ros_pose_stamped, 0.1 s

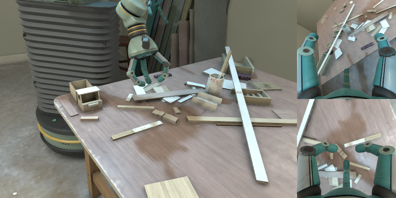R 483 -518 160, 36 -32 -88, -90 14 -42, 48, tips 0 -32 133, 28 16 133, -27 16 133. L 480 73 315, 55 -68 -48, -81 -57 -12, 142, tips 0 82 147, 71 -41 147, -71 -41 147. Camera 516 -1102 437, -6 87 -49, 99 11 8
right_pose: {position: {x: 0.4825, y: -0.5177, z: 0.1603}, orientation: {x: -0.609, y: 0.754, z: -0.244, w: 0.042}}
right_gripper: {position: 0.0476}
right_thumb: {thumb_x: 0.0000, thumb_y: -0.0319, thumb_z: 0.1331}
right_index: {index_x: 0.0276, index_y: 0.0161, index_z: 0.1326}
right_middle: {middle_x: -0.0274, middle_y: 0.0156, middle_z: 0.1331}
left_pose: {position: {x: 0.4796, y: 0.0733, z: 0.3150}, orientation: {x: 0.749, y: -0.421, z: 0.475, w: 0.189}}
left_gripper: {position: 0.1421}
left_thumb: {thumb_x: 0.0000, thumb_y: 0.0820, thumb_z: 0.1466}
left_index: {index_x: 0.0711, index_y: -0.0410, index_z: 0.1465}
left_middle: {middle_x: -0.0711, middle_y: -0.0411, middle_z: 0.1465}

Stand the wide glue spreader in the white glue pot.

right_pose: {position: {x: 0.4577, y: -0.5443, z: 0.1362}, orientation: {x: -0.535, y: 0.821, z: -0.195, w: 0.046}}
right_gripper: {position: 0.0474}
right_thumb: {thumb_x: 0.0000, thumb_y: -0.0320, thumb_z: 0.1331}
right_index: {index_x: 0.0277, index_y: 0.0161, index_z: 0.1325}
right_middle: {middle_x: -0.0275, middle_y: 0.0156, middle_z: 0.1330}
left_pose: {position: {x: 0.4796, y: 0.0732, z: 0.3150}, orientation: {x: 0.750, y: -0.421, z: 0.475, w: 0.189}}
